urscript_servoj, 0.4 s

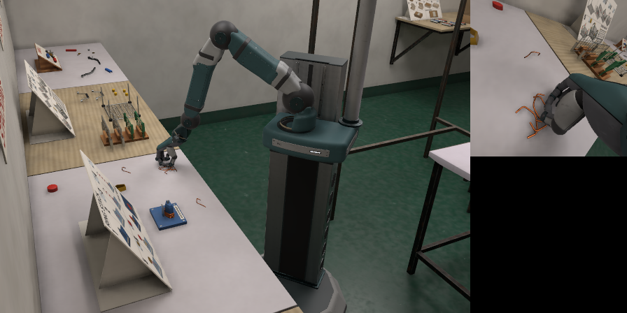R joints 78 47 118 -16 22, 193 -488 -3, 21 10 -97, -9 -99 -12, 0, tips 18 41 106, 19 53 108, 7 44 67. Torso joints 705. Base. Camera 1541 435 916, -80 -37 -47, -42 91 2
servoj([1.3569, 0.8193, 2.0520, -0.2825, 0.3857])
rq_move(255)
set_thumb([0.018, 0.041, 0.106])
set_index([0.019, 0.053, 0.108])
set_middle([0.007, 0.044, 0.067])
set_torso([0.705])
set_base([0.000, 0.000, 0.0000])

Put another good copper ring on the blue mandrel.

servoj([1.3538, 0.7628, 2.0699, -0.2396, 0.3693])
set_thumb([0.019, 0.051, 0.100])
set_index([0.021, 0.043, 0.102])
set_middle([0.007, 0.045, 0.063])
